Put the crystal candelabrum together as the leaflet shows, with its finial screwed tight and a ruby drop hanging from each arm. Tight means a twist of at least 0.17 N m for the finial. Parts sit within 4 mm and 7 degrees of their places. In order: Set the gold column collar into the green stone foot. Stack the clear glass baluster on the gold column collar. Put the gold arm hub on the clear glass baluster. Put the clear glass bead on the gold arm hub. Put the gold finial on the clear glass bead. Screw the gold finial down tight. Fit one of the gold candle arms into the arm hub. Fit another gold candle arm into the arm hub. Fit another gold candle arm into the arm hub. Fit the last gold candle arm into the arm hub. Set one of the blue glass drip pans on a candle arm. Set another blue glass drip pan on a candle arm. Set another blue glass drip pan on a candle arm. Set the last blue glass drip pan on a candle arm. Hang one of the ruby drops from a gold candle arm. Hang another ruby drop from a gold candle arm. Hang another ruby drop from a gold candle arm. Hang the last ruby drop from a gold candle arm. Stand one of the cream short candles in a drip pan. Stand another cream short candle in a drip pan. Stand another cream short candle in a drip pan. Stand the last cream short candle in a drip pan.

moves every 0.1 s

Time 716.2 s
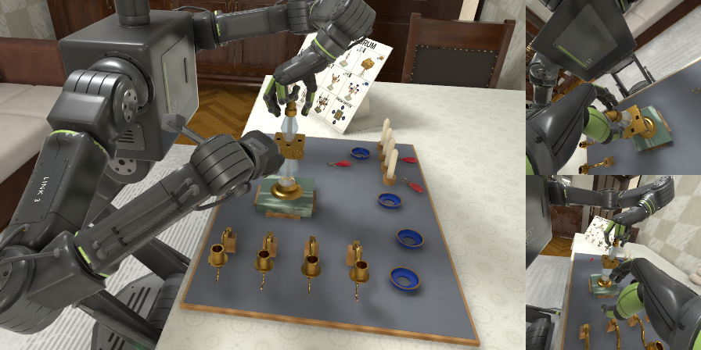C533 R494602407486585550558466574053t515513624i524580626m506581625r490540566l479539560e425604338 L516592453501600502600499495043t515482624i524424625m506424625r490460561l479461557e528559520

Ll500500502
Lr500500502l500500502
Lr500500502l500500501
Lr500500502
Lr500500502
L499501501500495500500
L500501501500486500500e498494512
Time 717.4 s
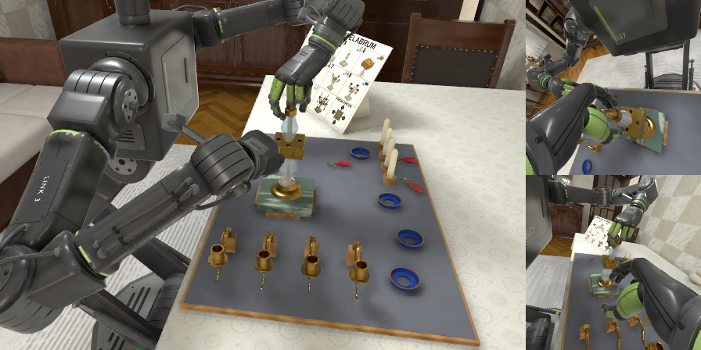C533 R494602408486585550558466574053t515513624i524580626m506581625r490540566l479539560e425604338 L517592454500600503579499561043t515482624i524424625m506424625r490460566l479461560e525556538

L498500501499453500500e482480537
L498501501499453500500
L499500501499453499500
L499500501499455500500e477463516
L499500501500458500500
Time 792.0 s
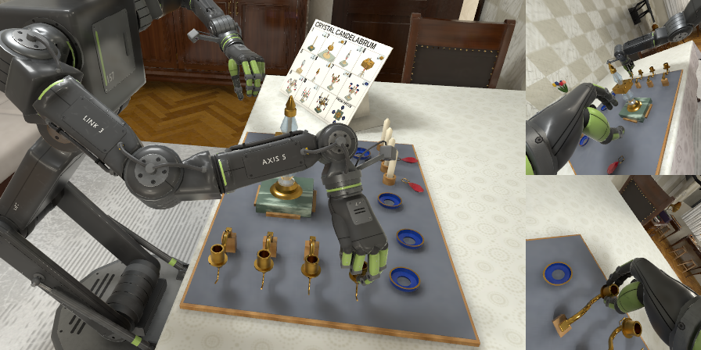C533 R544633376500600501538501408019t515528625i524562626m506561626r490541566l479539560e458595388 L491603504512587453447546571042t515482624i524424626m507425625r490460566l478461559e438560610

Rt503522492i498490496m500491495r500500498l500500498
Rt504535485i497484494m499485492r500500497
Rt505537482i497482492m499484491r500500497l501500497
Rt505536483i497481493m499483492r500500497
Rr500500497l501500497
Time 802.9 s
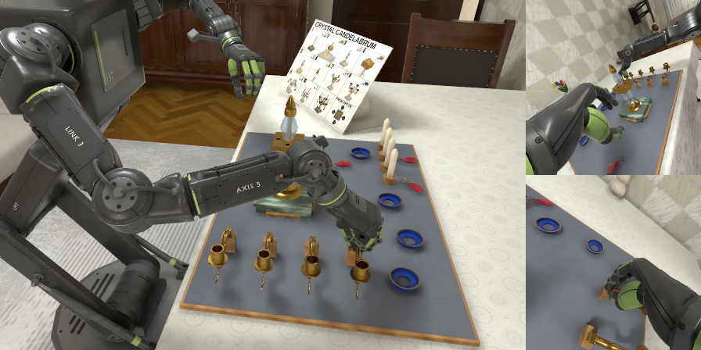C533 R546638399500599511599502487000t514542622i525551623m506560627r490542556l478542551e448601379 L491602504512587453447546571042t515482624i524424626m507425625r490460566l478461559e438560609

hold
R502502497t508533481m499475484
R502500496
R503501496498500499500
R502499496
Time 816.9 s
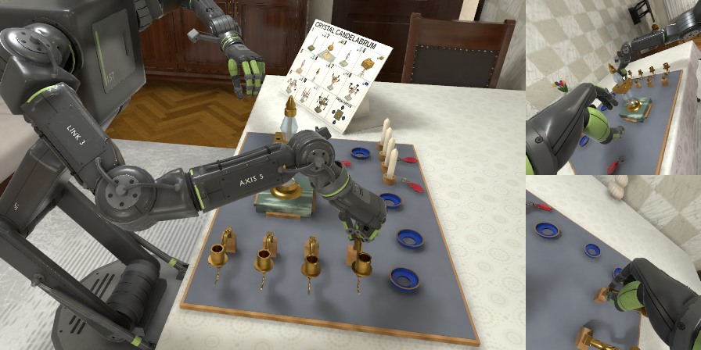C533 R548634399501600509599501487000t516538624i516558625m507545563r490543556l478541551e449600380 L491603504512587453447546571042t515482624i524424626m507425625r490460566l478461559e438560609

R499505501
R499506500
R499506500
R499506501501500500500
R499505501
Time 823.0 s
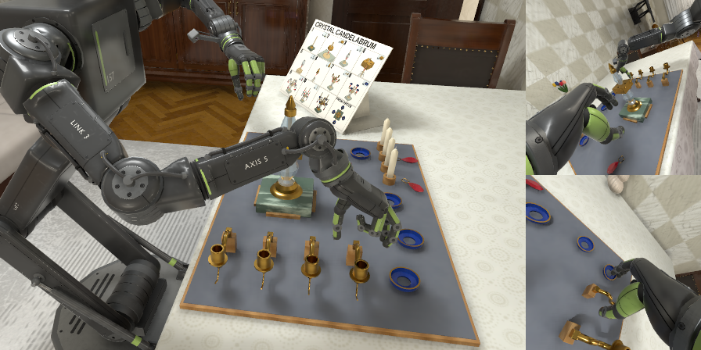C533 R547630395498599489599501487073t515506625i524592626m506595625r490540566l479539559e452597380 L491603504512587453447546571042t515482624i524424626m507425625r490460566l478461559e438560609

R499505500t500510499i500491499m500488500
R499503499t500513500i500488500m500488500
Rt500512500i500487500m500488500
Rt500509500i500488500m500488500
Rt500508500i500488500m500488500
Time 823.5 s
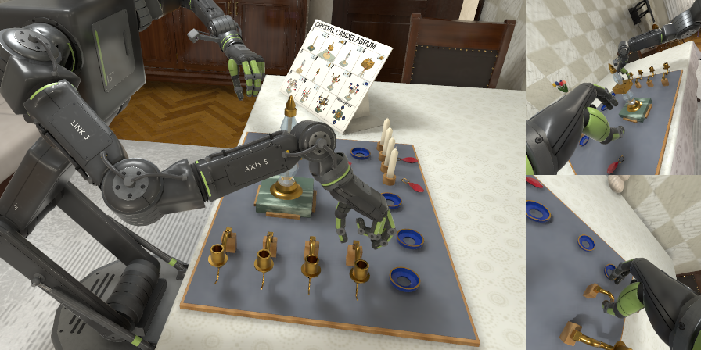C533 R547632395498599489599501487040t515520624i524575625m506575625r490540566l479539559e452597380 L491603504512587453447546571042t515482624i524424626m507425625r490460566l478461559e438560609

Rt500507499i500496500m500496499r500500499
Rt500502500i500496500m500496500r501500500
Rt500504499i500497499m500497499r500500499
Rt501518495i499489498m500489497r500500498l500500498
Rt500501500i500500501m500499500r499500500l500499500
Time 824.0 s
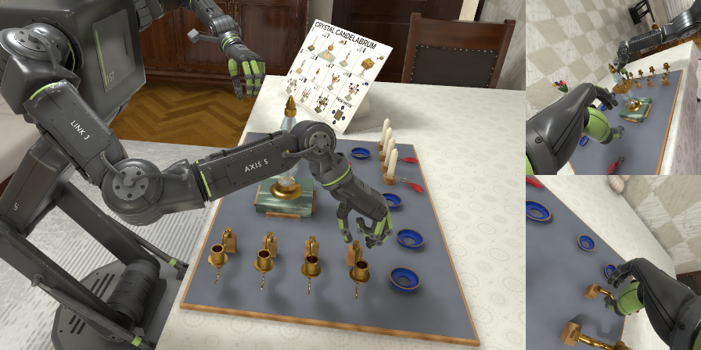C533 R547632395498599489599501487018t515532623i523565624m506565624r490540565l479539559e452597380 L491603504512587453447546571042t515482624i524424626m507425625r490460566l478461559e438560609

R499501500t500501500i500499500m500499500r500500499l500500499
R499502500t499491503i501503501m500504502r500500502l500500501
R499503500r500500501l500500501
R499505500t500497501m500501501
R499506500
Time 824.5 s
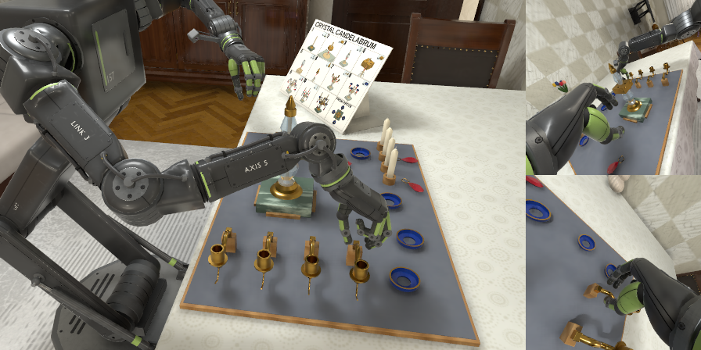C533 R547633395498599489599501487023t515528624i524566625m506566625r490540566l479539559e451598381 L491603504512587453447546571042t515482624i524424626m507425625r490460566l478461559e438560609

R498507499t500501500i500499500m500499500
R498506499m500499500
R499506499t500501500
R499505500m500499500
R499503500
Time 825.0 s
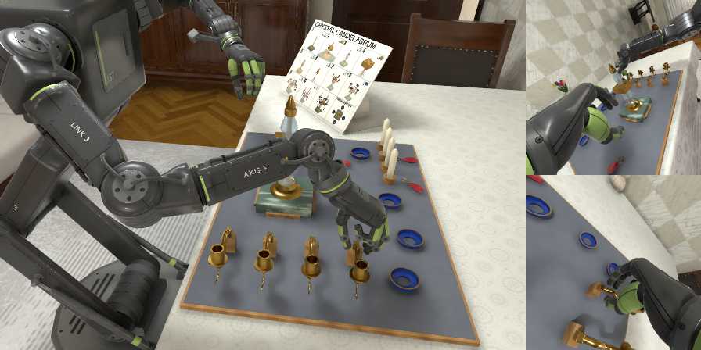C533 R547636395498599489599501486021t515529624i524565625m506565625r490540566l479539559e451599381 L491603504512587453447546571042t515482624i524424626m507425625r490460566l478461559e438560609

hold
hold
Rt500505500i500495500m500495500
hold
Rt500505500i500495500m500495500
Rt500505500i500495500m500495500
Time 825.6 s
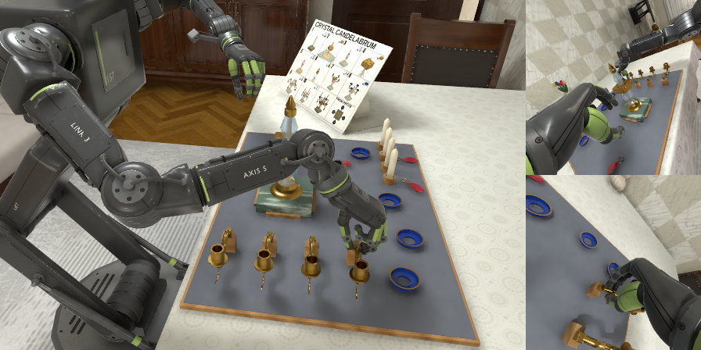C533 R547636395498599489599501487010t515534624i524559626m506559625r490540566l479539559e451599381 L491603504512587453447546571042t515482624i524424626m507425625r490460566l478461559e438560609

Rt500504500i500495500m500495500
Rt500505500i500494500m500499500
Rt500507498i499497499m500497498
Rt502517493i498492496m499492495r500500498l500500498
Rt503526488i497488494m499487493r500500497l501500497
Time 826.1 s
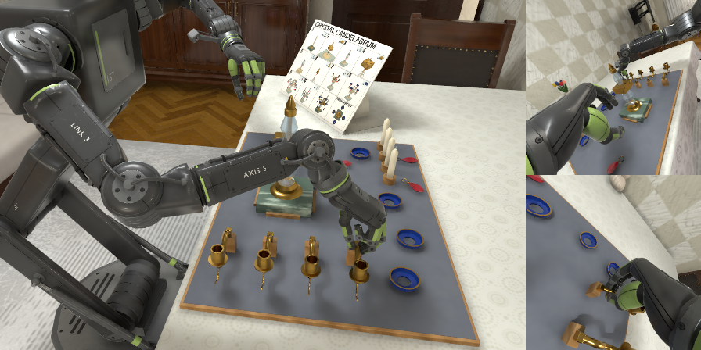C533 R547636395498599489599501486004t516538624i524555625m506557625r490540565l479539558e451599381 L491603504512587453447546571042t515482624i524424626m507425625r490460566l478461559e438560609

Rt503527487i497488494m499487493r500500497
Rm499486493r500500497l501501497
Rt501520492i498493498m499487494r500500497
Rt501516493i499494498r500500497l500500498
Rt501513495m500491496r500500497l500500498
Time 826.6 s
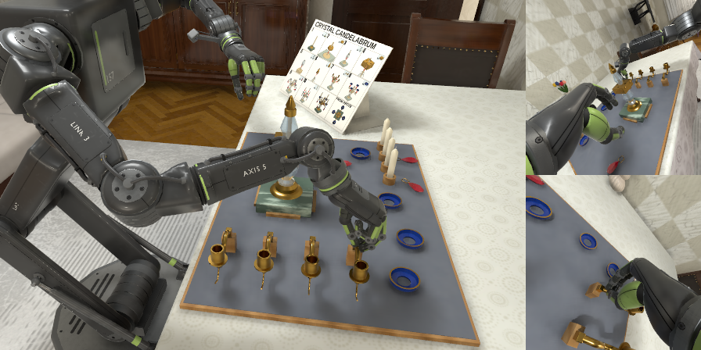C533 R547635395498599489599500487000t516543622i523552624m506555625r490540560l479540554e451599381 L491603504512587453447546571042t515482624i524424626m507425625r490460566l478461559e438560609

Rt501514494i499494497l500500498
Ri499494498r500501498l500501499
Rl500501499
Rr500502500
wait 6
Rt501508497i499497499m499496498
Rt501500500i500499500m500499500
Rt500498500i500502500m500502500
Rt500496500i500504500m501504500
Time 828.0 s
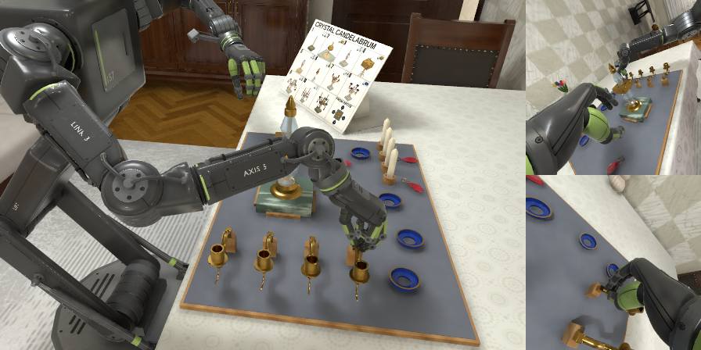C533 R547635395498599489599500487000t517541622i523553624m507557625r490542558l479541552e451599381 L491603504512587453447546571042t515482624i524424626m507425625r490460566l478461559e438560609

Rt499491501i501509500m500508500r500500502l500500502
Rt498487502i500509501m500508501r500498503l501498503
Rt498488502i500507501m499504501r500497504l501497503
Rt499495501r500498503l500498503
hold
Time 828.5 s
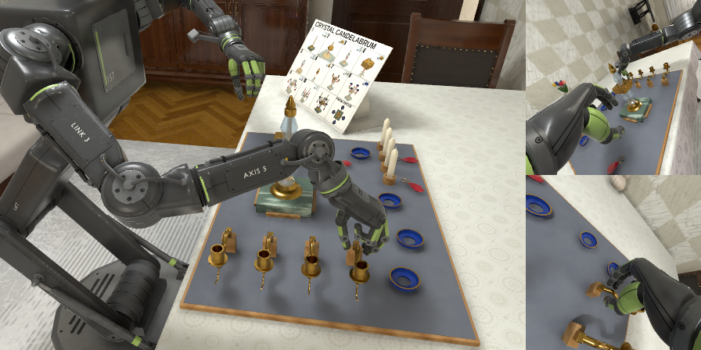C533 R547636395498599489599501487021t515528624i523563625m506564626r490539563l479538557e451599381 L491603504512587453447546571042t515482624i524424626m507425625r490460566l478461559e438560609

Rt500502500i500501500r500500502
Rt500501500l500500501
Rr500500502l501500501
Rr500501501l501500501
R499501499r500501501l500501501
R499502499
R499503499l500501501
R499503499
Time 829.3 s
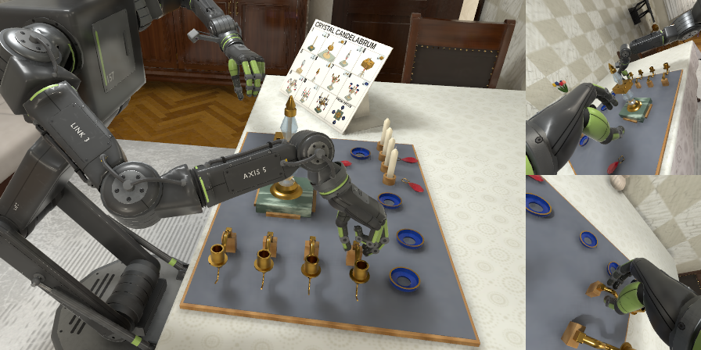C533 R547636395498599489599501487020t515529624i523564625m506564626r490540566l479539559e451599381 L491603504512587453447546571042t515482624i524424626m507425625r490460566l478461559e438560609

R499503500l500500501
hold
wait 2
Rt500505500i500495500m500494500
hold
Rt500505500i500495500m500494499
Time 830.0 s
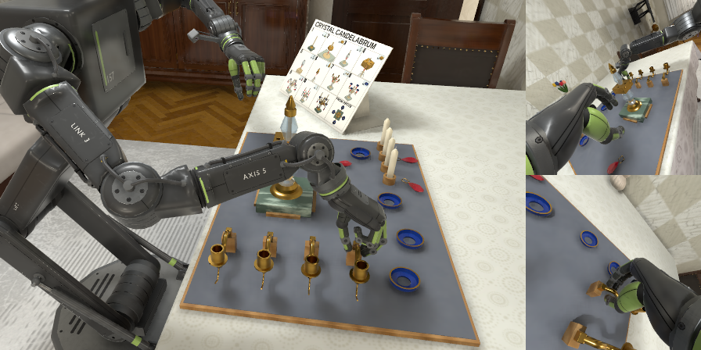C533 R547637395498599489599501487013t515533624i523560625m506560626r490540566l479539560e451599381 L491603504512587453447546571042t515482624i524424626m507425625r490460566l478461559e438560609

Rt500505500i500495500m500494499
Rt500505500i500495500m500494500
Rt500503500i500499500m500500499
Rt501510496i499495498m500496497l500500499
Rt502520491i498490495m499490494r500500497l501500497
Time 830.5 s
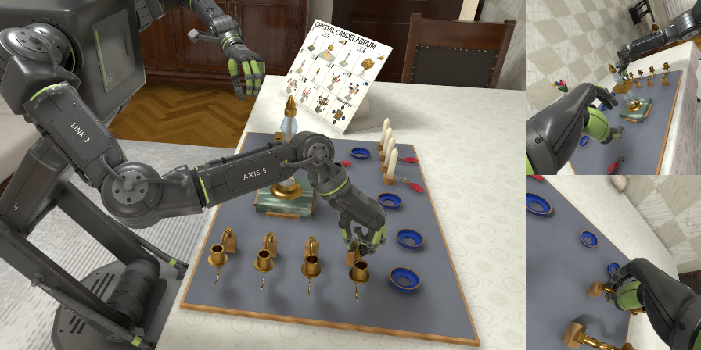C533 R547637395498599489599501487005t515537624i524557626m506557625r490540565l479539559e451599381 L491603504512587453447546571042t515482624i524424626m507425625r490460566l478461559e438560609

Rt503527487i497486494m499486493
Rt503526488r500500497l501500497
Rt503525489r500500497l500500497
hold
Rr500500497l500501498
hold
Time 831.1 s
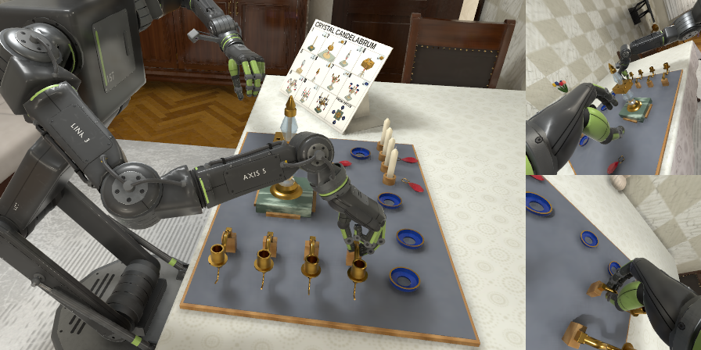C533 R547637395498599489599501487004t515538624i523557625m506556625r491540559l479540554e451599381 L491603504512587453447546571042t515482624i524424626m507425625r490460566l478461559e438560610

Rr499501497l500501498
R499499499
hold
Rr500501499l500501499
hold
hold
Rr500501499l500501499
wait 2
R499498499
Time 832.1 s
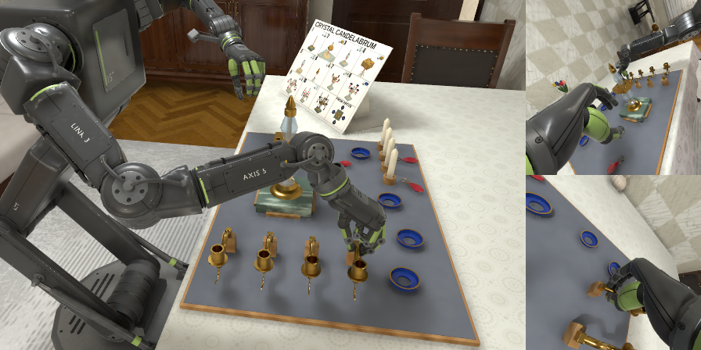C533 R547637395498599489599501487004t515538624i523557625m506556625r490542556l478542551e450599381 L491603504512587453447546571042t515482624i524424626m507425625r490460566l478461559e438560610

R499496499
R499494499
R499494499e503492496
R499495499
R499497499
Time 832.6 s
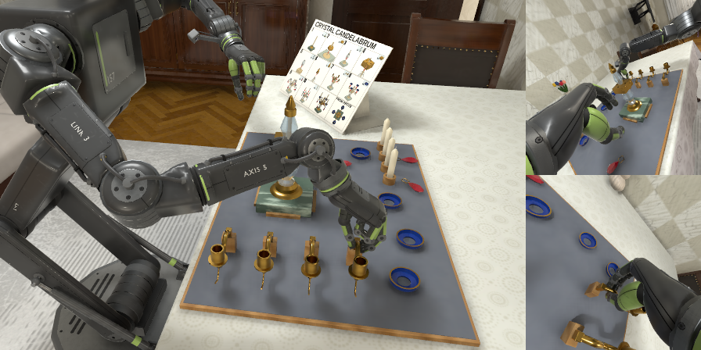C533 R547635395498599489599501487004t515538624i523557625m506556625r490542556l478542551e451598380 L491603504512587453447546571042t515482624i524424626m507425625r490460566l478461559e438560610

hold
hold
R499498499
R499497499
R499496499
R499496499
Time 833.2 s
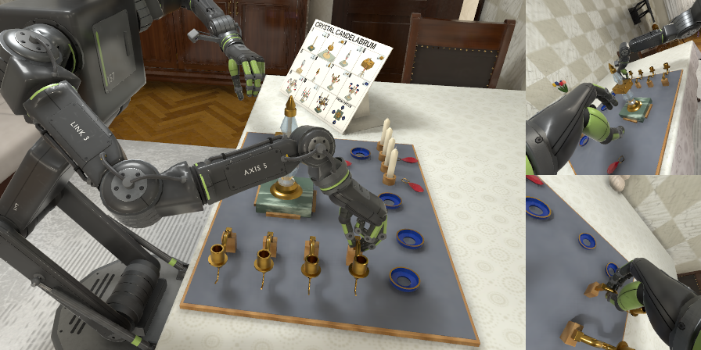C533 R547634395498599489599501487004t515538624i523557625m506556625r490542556l478542551e451597380 L491603504512587453447546571042t515482624i524424626m507425625r490460566l478461559e438560610

R499496499
R499497500
R499498500
R499498500
hold
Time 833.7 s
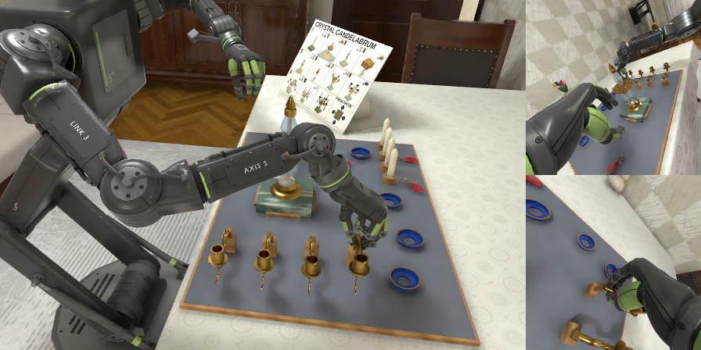C533 R547632395498599489599501487004t515538624i523557625m506556625r490542556l478542551e451597379 L491603504512587453447546571042t515482624i524424626m507425625r490460566l478461559e438560610

hold
R498499500
R499498500
R499497500
R499496500
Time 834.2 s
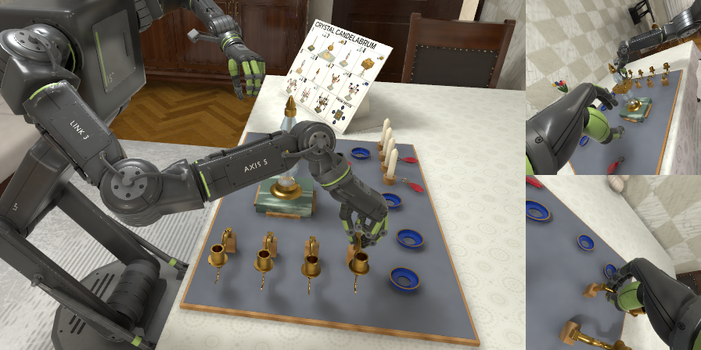C533 R547631395498599489599501487004t515538624i523557625m506555625r490542556l478542551e451597379 L491603504512587453447546571042t515482624i524424626m507425625r490460566l478461559e438560610

R499497500
R499498500
hold
hold
hold
R499499500t502525489r500501500
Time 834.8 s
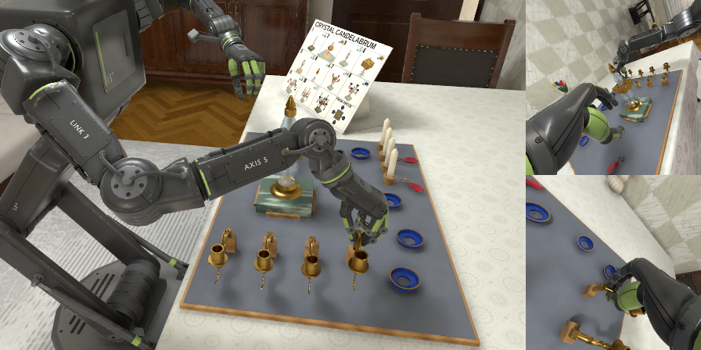C533 R547630395498599490599501487003t515538624i523557625m506555625r490542556l478542551e452596379 L491603504512587453447546571042t515482624i524424626m507425625r490460566l478461559e438560610

R499498500
R499496499
R499495499
R499495500
hold
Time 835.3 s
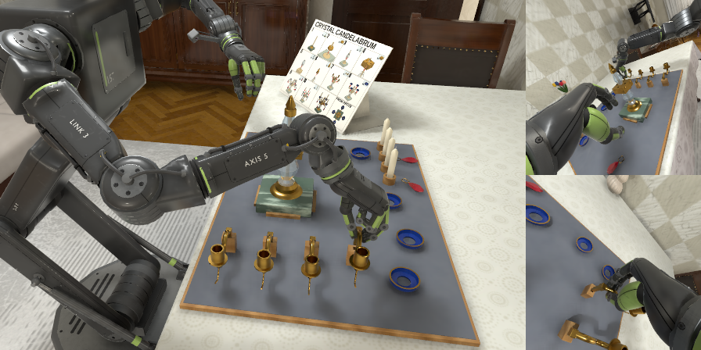C533 R547628395498599490599501487003t515538624i523557625m506555625r490543556l478542551e452596379 L491603504512587453447546571042t515482624i524424626m507425625r490460566l478461559e438560610

R499499500
hold
hold
hold
R499501499
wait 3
R499498500
R498495501
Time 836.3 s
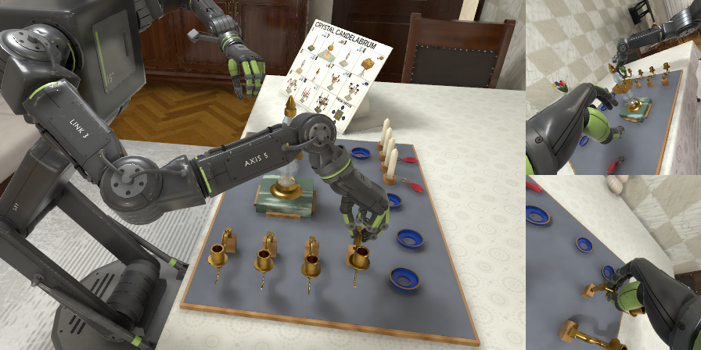C533 R547628395498599490599501487003t515538624i523557625m506556625r490543556l478542551e452595379 L491603504512587453447546571042t515482624i524424626m507425625r490460566l478461559e438560610

R498488502
R498483503500499500500
R498480505500497500500
R498480508500496500500
R498481509499495500500
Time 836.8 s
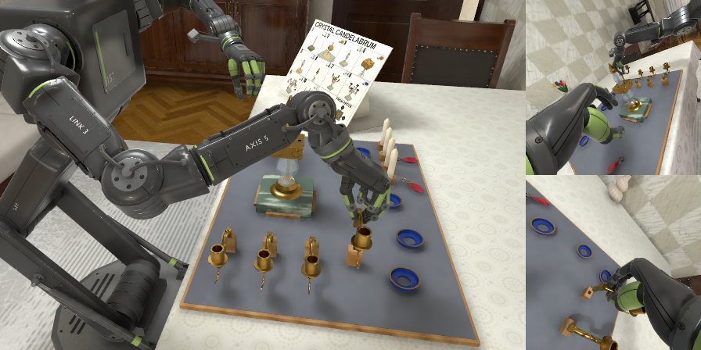C533 R546618398498599489600501491003t515538624i523557625m506556625r490543556l478542551e453592379 L491603504512587453447546571042t515482624i524424626m507425625r490460566l478461559e438560610

R498483510499493500500
R497485511500491500500
R496487511500490500500
R496489511499489500500
R496489512499489500500
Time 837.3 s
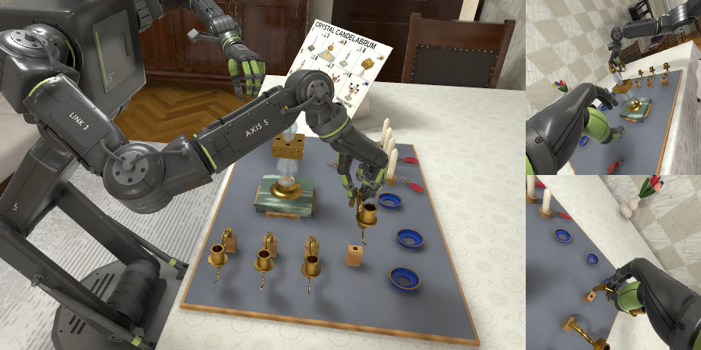C533 R545611404500599488600501509003t515538624i523557625m506556625r490543556l478542551e455590378 L491603504512587453447546571042t515482624i524424626m507425625r490460566l478461559e438560610

R495488513500489500500
R495488513500488500500
R495489512500488499500
R495490512499489499500
R496490512499489500500
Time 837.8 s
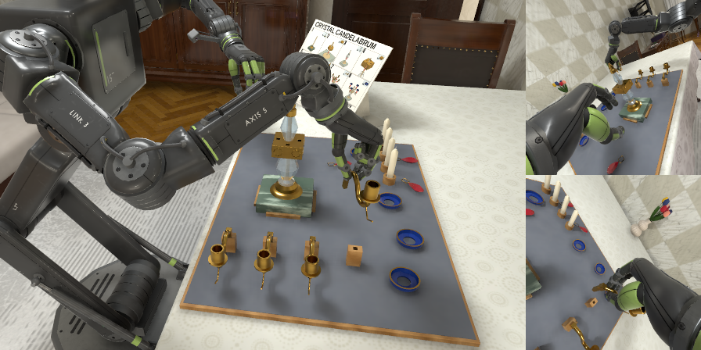C533 R543604411504599487595500530003t515538624i523557625m506556625r490543556l478542551e455588378 L491603504512587453447546571042t515482624i524424626m507425625r490460566l478461559e438560610

R496489513500488500500
R496489513500489500500
R496490512499489500500
R496491512499488500500
R496491512500488500500
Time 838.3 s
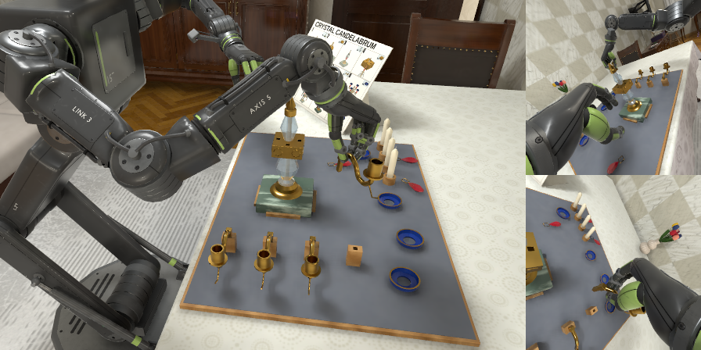C533 R542599418506599487586501550003t515538624i523557625m506556625r490543556l478542551e458585380 L491603504512587453447546571042t515482624i524424626m507425625r490460566l478461559e438560610

R495493512501489499500
R495495512500489499500
R495497512500489499500
R496497513500489499500
R495498514501488500500
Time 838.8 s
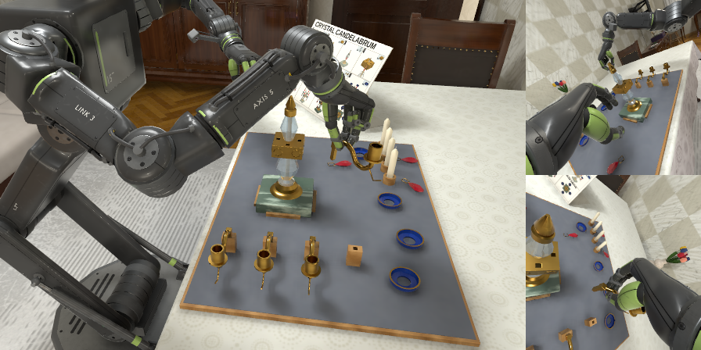C533 R540596426510599489574500567003t515538624i523557625m506556625r490543556l478542551e459584382 L491603504512587453447546571042t515482624i524424626m507425625r490460566l478461559e438560610

R495498513501488500500
R495498512500489499500
R494498512500489499500
R494498513501489499500
R495499512501489499500
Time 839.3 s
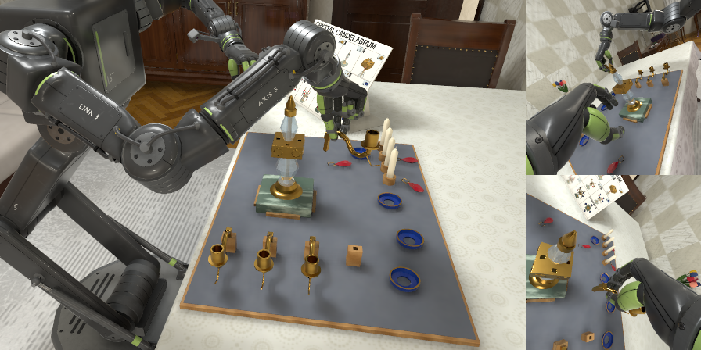C533 R538595433513599493558498581003t515538624i523557625m506556625r490543556l478542551e461584384 L491603504512587453447546571042t515482624i524424626m507425625r490460566l478461559e438560610

R495499511500488499500
R494499512500488499500
R495498513501489499500
R495498513501489499500
R495498512500489499500
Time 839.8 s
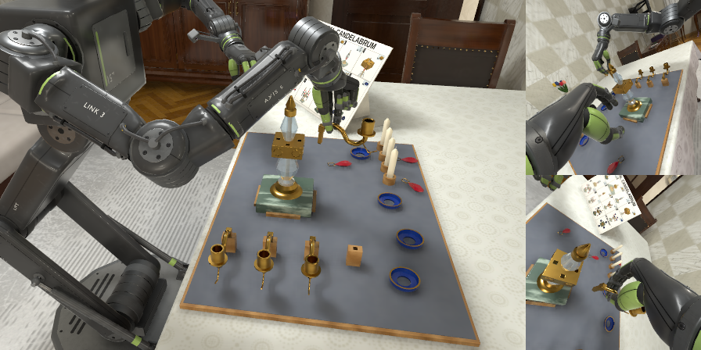C533 R536594441516599497539497592003t515538624i523557625m506556625r490543556l478542551e463584387 L491603504512587453447546571042t515482624i524424626m507425625r490460566l478461559e438560610

R494499512500489499500
R494499512501489499500e506492506
R495499511501489499500
R494500510500489499500
R493502510500490500500
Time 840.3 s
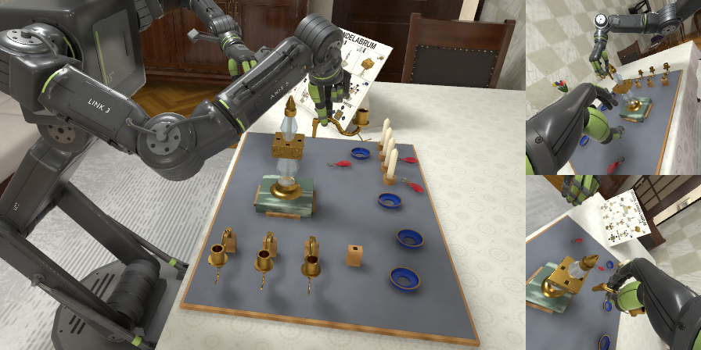C533 R534594448517599501519496598003t515538624i523557625m506556625r490543556l478542551e465583390 L491603504512587453447546571042t515482624i524424626m507425625r490460566l478461559e438560610

R491504511500492500500
R489507510501493499500
R488509508501495499500
R488509505500497500500
R491507503
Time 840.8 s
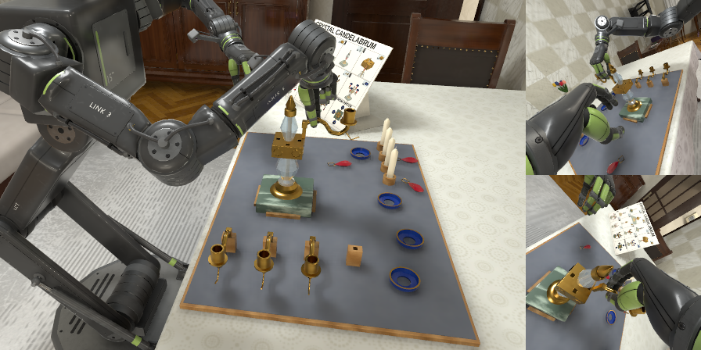C533 R529597452517598502509496599003t515538624i523557625m506555625r490543556l478542551e464586391 L491603504512587453447546571042t515482624i524424626m507425625r490460566l478461559e438560610

R494505502
hold
hold
hold
R498500499
R498501499
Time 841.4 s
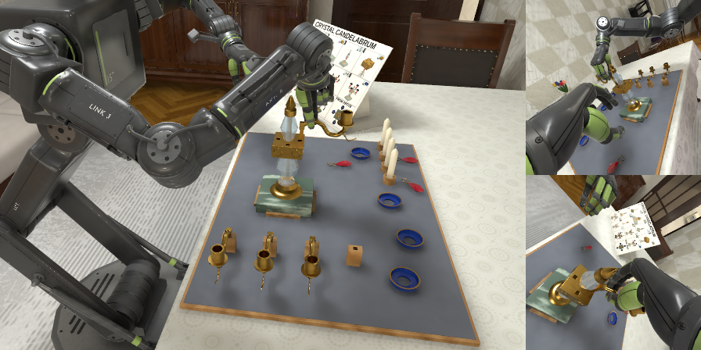C533 R528598453517599502510496599003t515538624i523557625m506555625r490543556l478542551e464587391 L491603504512587453447546571042t515482624i524424626m507425625r490460566l478461559e438560609

R497502500
R497502500
R497502500
hold
R498501499
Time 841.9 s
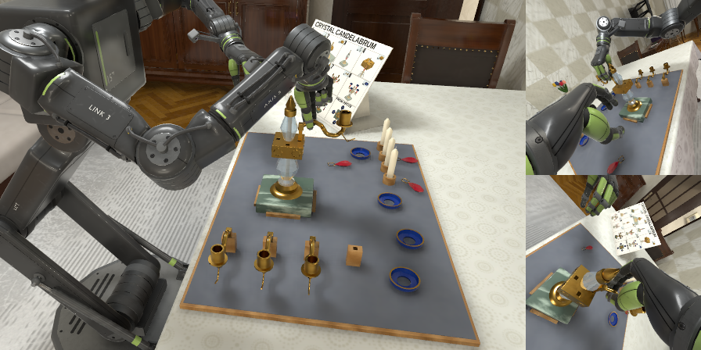C533 R527599453517598502510496599003t514538624i523556625m506556625r490543556l478542551e463588391 L491603504512587453447546571042t515482624i524424626m507425625r490460566l478461559e438560609

hold
hold
R498501499
hold
R497501499
R497502499t504524490i499487495m499487493
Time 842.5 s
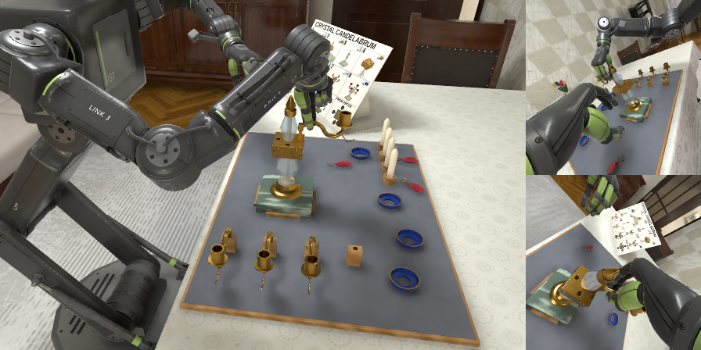C533 R527599453517598502510496599003t514538624i523556625m507556625r490543556l478542551e463588391 L491603504512587453447546571042t515482624i524424626m507425625r490460566l478461559e438560610

R498503499
R498504499
R497504499i498490496m497486492
R497504499
R498504499t505525489m499488493
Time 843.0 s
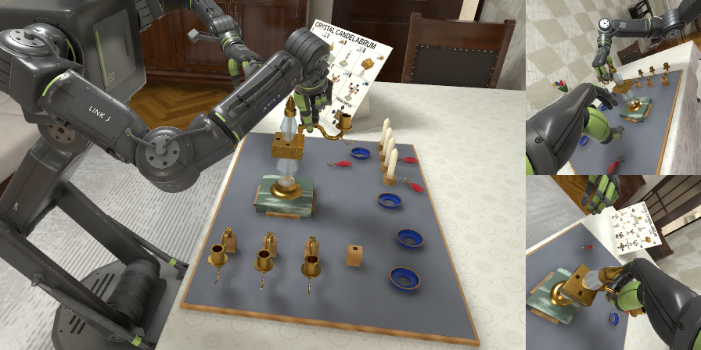C533 R527601453517598503510496599003t514537624i524555625m502554624r490543556l478542551e463589391 L491603504512587453447546571042t515482624i524424626m507425625r490460566l478461559e438560610

R498502499m503493497
hold
Rm502491496
Rm500489494
R497501499i497489496m500488494
